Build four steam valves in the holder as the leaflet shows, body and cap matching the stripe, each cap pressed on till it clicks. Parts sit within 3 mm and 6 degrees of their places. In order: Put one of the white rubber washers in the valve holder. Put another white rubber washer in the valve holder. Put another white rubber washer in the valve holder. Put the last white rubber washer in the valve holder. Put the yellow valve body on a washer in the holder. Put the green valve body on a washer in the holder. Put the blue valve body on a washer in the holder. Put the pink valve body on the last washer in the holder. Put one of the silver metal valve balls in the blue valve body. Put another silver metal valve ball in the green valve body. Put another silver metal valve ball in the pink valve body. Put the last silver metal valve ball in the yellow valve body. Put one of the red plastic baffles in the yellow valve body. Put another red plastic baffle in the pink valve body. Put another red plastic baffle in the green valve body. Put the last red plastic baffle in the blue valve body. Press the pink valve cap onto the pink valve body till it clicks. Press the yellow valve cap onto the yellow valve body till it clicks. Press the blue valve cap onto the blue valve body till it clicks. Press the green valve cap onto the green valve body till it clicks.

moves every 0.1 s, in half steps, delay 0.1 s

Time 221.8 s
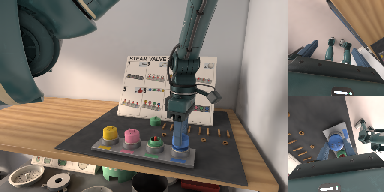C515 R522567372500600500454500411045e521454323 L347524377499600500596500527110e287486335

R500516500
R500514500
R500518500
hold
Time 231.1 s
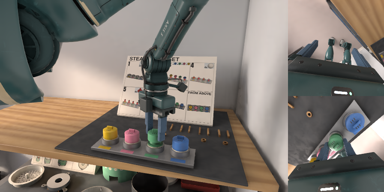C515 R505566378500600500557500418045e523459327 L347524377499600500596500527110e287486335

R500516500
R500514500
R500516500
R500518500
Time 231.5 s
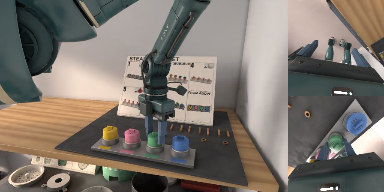C515 R505568378500600500557500418045e524460328 L346524376500600500596500527110e287486335

R500516500
R502508499
R502500499
R500498500
R500498500
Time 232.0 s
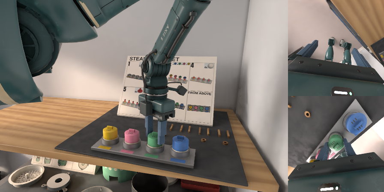C515 R505568378500600500557500418045e524459328 L347524377499600500596500528110e287486335

hold
hold
R500500500
R500502500500500500514
R500502500500500500510
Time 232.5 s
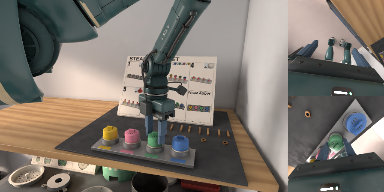C515 R505568378500600500557500418053e524459328 L347524377499600500596500527110e287486335

hold
hold
R500498500
R500486500
R500470500
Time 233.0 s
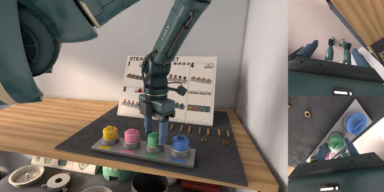C515 R505567378500600500557500418055e523459327 L347524377499600500596500527110e287486335

R499446498
R496426495
R484420486
R470424475
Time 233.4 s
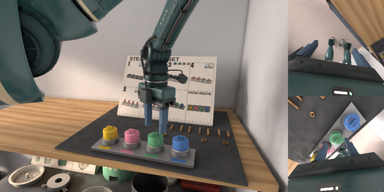C515 R504554377500600500557500418055e519451319 L347524377499600500596501527110e287486335

R456442461
R449464452e491492450
R456484461e509516459
R472496474e514524474
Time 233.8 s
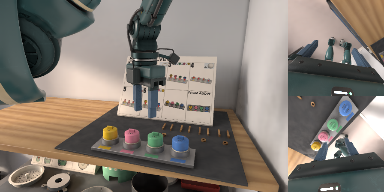C515 R495543369500600501557500418055e517449308 L347524377499600500596500527110e287486335

R487500488e509516490
Re504506499
hold
R500502500
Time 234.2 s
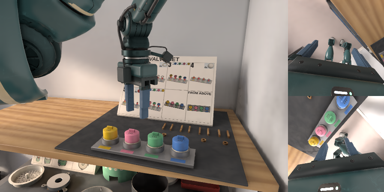C515 R492543366500600500557500418055e518451306 L347524377499600500596500527110e287486335

hold
hold
hold
hold
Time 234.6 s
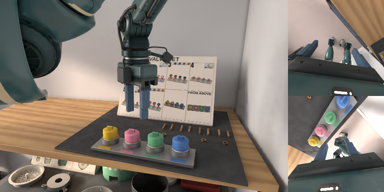C515 R492543366500600500557500418055e518451306 L347524377499600500596500527110e287486335

hold
hold
hold
hold
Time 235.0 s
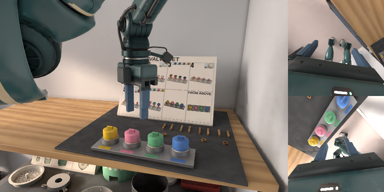C515 R492543366500600500557500418055e518451306 L347524377499600500596500527110e287486335

done
